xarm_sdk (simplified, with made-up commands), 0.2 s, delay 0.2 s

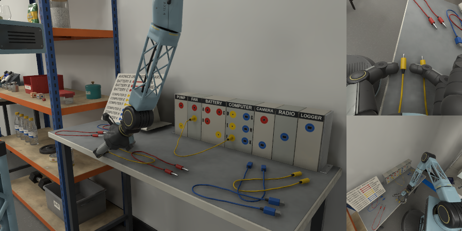R 436 -121 11, 33 70 -63, 94 -29 17, 22, tips 0 -24 157, 30 122 159, 0 21 161, -30 125 157. Base. Camera -469 -713 412, 92 31 -24, 32 -95 -1
arm.set_servo_cartesian([436.3, -120.5, 11.2, 165.2, -48.9, 84.0])
arm.set_gripper_position(124)
arm.move_thumb(0.0, -24.0, 157.3)
arm.move_index(30.3, 122.0, 159.5)
arm.move_middle(0.0, 21.5, 160.7)
arm.move_ring(-30.3, 124.7, 157.0)
base.move(0.0, 0.0, 0.0)

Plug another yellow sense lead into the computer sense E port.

arm.set_servo_cartesian([436.3, -123.1, 9.5, 164.6, -48.8, 84.5])
arm.set_gripper_position(44)
arm.move_thumb(0.0, -18.2, 157.5)
arm.move_index(30.3, 125.1, 156.4)
arm.move_middle(0.0, 12.4, 160.1)
arm.move_ring(-30.3, 124.8, 157.2)
base.move(0.2, 0.0, 0.0)
